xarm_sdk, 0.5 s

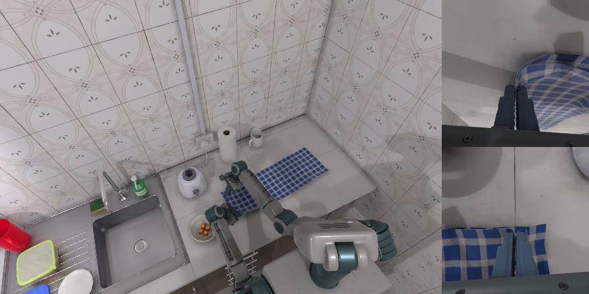R 683 39 913, -3 42 -91, 100 7 0, 2. L 532 37 914, 5 -65 -76, 100 7 0, 2. Camera -10 277 2236, 60 -20 -77, -41 -91 -8
right.set_servo_cartesian([683.2, 39.2, 912.7, 179.8, -25.0, 94.2])
right.set_gripper_position(18)
left.set_servo_cartesian([532.4, 37.1, 913.9, -179.8, 40.9, 94.2])
left.set_gripper_position(18)

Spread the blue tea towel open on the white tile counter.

right.set_servo_cartesian([683.9, 41.4, 892.0, 179.8, -25.0, 94.1])
right.set_gripper_position(134)
left.set_servo_cartesian([530.2, 34.5, 892.9, -179.8, 40.9, 94.2])
left.set_gripper_position(32)
